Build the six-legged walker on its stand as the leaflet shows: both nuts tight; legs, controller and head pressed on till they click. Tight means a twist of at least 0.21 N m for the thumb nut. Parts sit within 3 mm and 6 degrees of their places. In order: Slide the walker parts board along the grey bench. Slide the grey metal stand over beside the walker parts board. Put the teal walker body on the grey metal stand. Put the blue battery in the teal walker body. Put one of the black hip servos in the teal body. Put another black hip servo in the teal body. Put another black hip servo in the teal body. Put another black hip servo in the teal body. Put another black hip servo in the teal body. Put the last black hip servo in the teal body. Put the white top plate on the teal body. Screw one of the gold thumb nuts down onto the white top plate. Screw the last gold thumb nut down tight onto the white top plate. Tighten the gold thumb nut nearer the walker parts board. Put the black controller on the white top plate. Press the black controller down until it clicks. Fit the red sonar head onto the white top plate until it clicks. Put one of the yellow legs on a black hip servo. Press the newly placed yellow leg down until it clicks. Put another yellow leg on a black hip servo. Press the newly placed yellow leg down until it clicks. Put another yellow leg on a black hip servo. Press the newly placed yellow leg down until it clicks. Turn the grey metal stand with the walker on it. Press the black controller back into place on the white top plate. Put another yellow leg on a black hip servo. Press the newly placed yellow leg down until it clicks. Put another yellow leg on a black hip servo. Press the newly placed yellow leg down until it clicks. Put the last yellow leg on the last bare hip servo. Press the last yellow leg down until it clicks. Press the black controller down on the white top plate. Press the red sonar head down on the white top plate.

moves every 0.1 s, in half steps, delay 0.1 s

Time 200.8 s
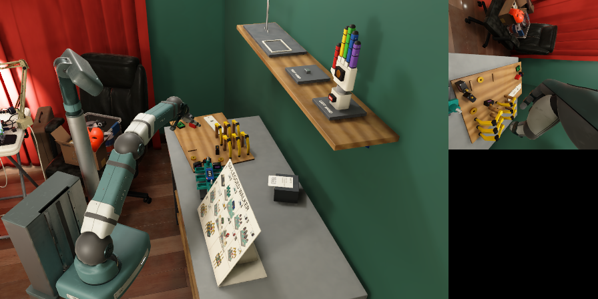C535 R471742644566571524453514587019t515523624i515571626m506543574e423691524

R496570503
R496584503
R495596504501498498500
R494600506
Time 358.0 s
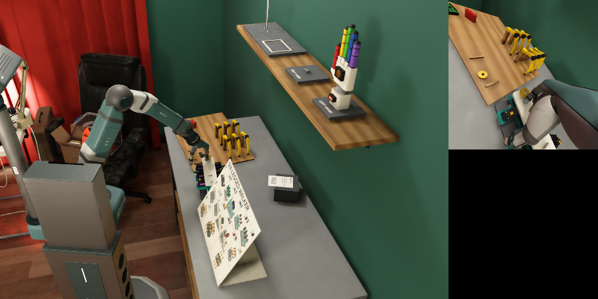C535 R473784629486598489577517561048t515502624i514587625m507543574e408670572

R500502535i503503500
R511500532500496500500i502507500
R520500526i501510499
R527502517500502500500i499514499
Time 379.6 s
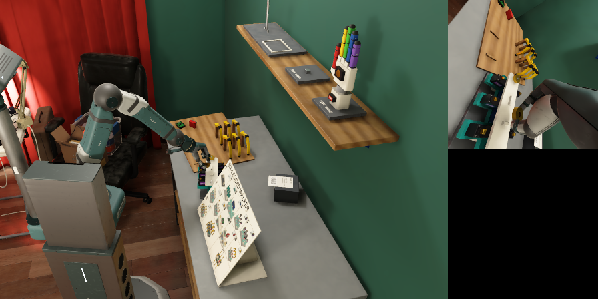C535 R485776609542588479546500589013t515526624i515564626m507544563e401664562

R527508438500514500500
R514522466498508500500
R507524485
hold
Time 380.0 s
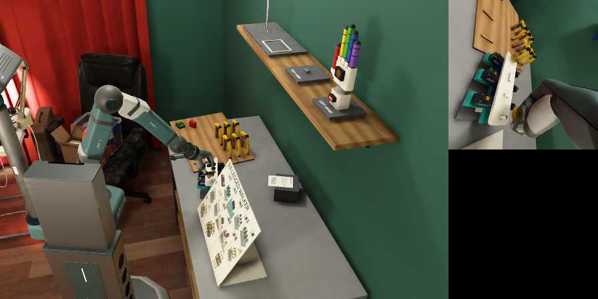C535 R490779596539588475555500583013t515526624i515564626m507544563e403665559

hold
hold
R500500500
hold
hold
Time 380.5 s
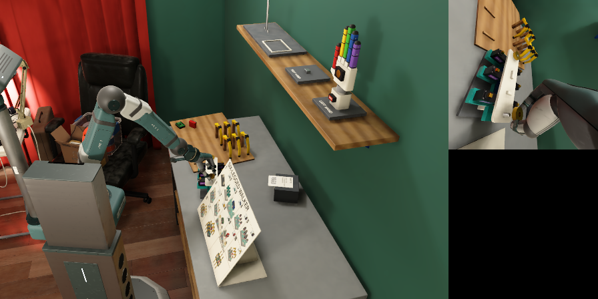C535 R490780595539588474555500583013t515526624i515564626m507544563e404665559

R498510498
R499518496
R499520496
R498516498
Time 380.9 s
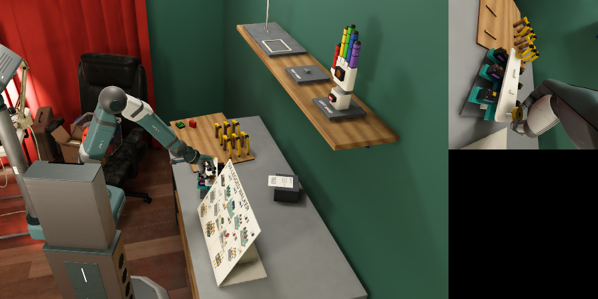C535 R490783595539588474556500583013t515526624i515564626m507544563e405666560

R498514500
R500512500
R500508500
hold
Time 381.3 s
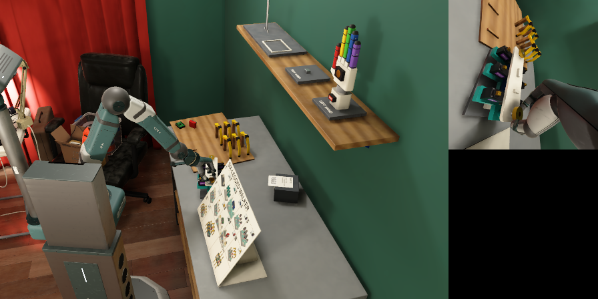C535 R490785595539588474556500583013t515527624i515565626m507544563e408667561

hold
hold
R500500500503506505500
R502500498507510507500
R502500498508514512500
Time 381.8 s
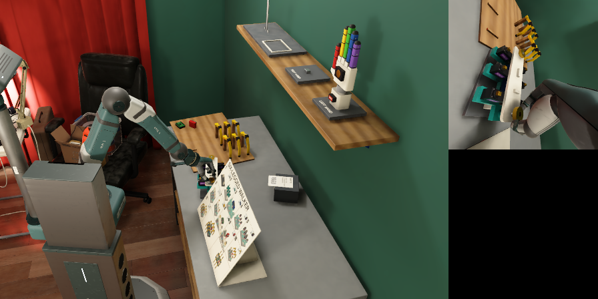C535 R490785595538589474557500582013t515527624i515565626m507544563e408667561

R502500498512520514500
R504500499515524517500
R505498497515526517500
R505498497516528515500
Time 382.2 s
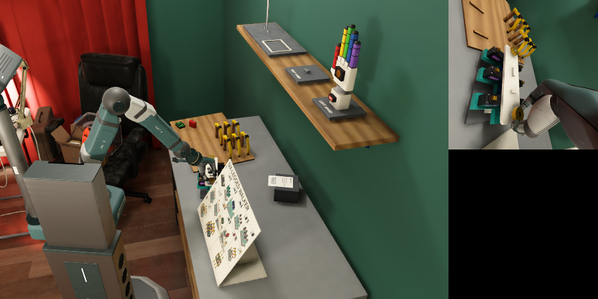C535 R490785595525594478568499574013t514526624i515565626m507544563e408667560

R505500497518530515500
R505500497518530513500
R503500496518530511500
R503500496518530511500
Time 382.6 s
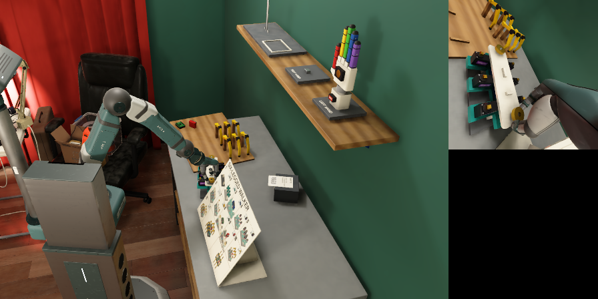C535 R490785594510599486582499557013t514526624i515564626m507544563e409667560

R503500496518530511500
R503500496519530509500
R503500496519528507500
R501500496517526505500
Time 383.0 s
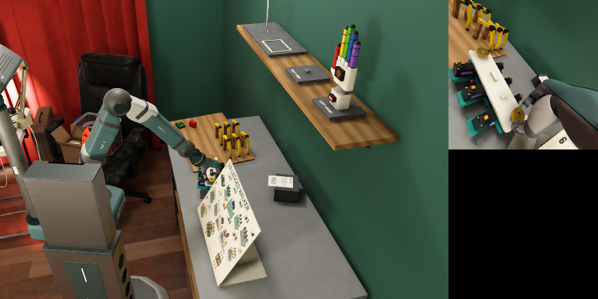C535 R490785594501600499593500537013t513526624i515564626m507544563e409667559

R501500496513522504500
R500500498511516504500
R500502498508512501500t505514497i502486496m500501500
R500500498504506501500t505512497i502488496
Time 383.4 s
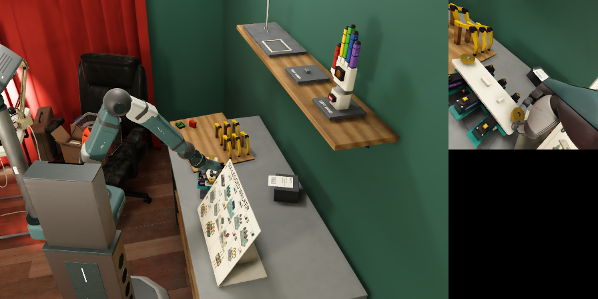C535 R490785594498599510598500522013t513526624i515564626m507544563e409667559

R502500500t505514497i502486496
Rt504516496i503484495
Ri502484495
Rt503513497i502488497
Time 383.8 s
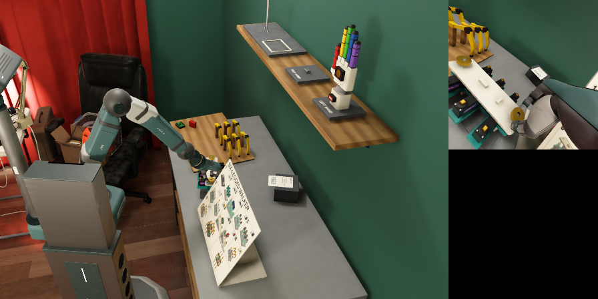C535 R491785594498599512598500519014t514526624i515564626m507545563e409667558

Rt501504499i500496499
Rt500499500i500501500
Rt500497500i500503500
Rt500495500i500505500
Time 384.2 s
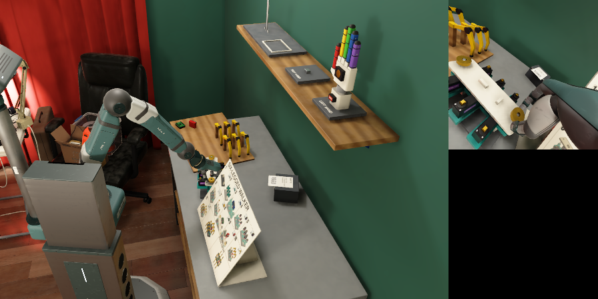C535 R491785594498599512598500519017t514524624i515565626m507545563e409667558

Rt501494500i500509500m500498503
Rt501496500i500507500m500499506
Rt501500500i500504500
R498500502t500497500i500504500m499500506
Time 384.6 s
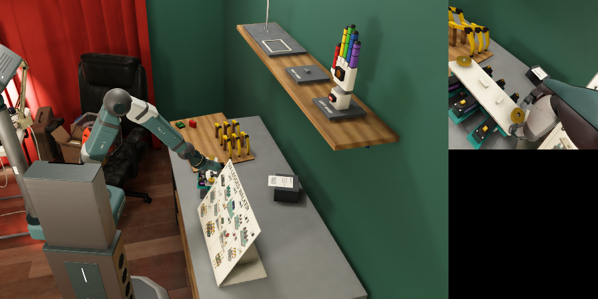C535 R491785594498599512598500519025t515519624i515574626m507544567e410667558

R495500507498496502500i500504500m499500506
R492498511495492503500t500496500i500504500
R492498509495492505500t500496500i500504500
R493498503495494505500t501496500i500504500
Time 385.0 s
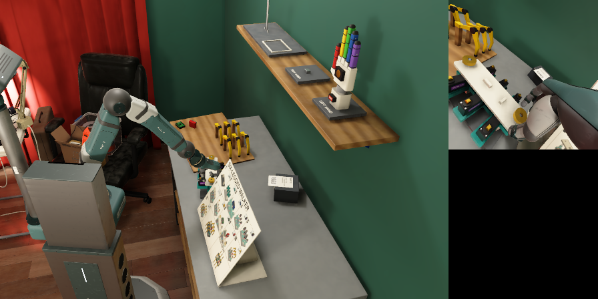C535 R489785595496599510597502523030t515516624i515578626m506544573e409667559

R496498499495494505500t501496500i500504500
R496498499493494503500t500495500i500505500
R496498501493494503500t500496500
R496498501495494505500t500495500i500505500
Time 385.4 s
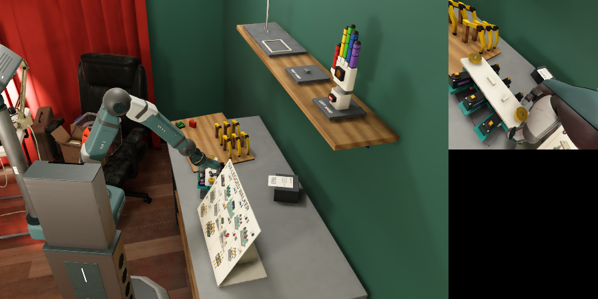C535 R488785595492600505596506527038t515511625i515583626m506544574e409667559

R496498499495494505500
R496498499493494505500t500495500i500505500
R496498499495494505500
R496498499495494505500t500495500i500504500
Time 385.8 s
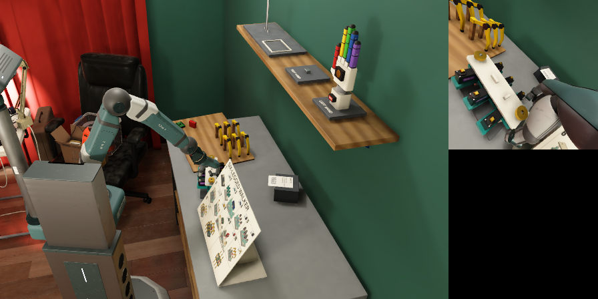C535 R487784595489599500595511531046t515505625i515589626m506544574e409667559

R496496499495492505500t500497500
R496496499495492503500
R496498499495494503500
R496498499495494505500
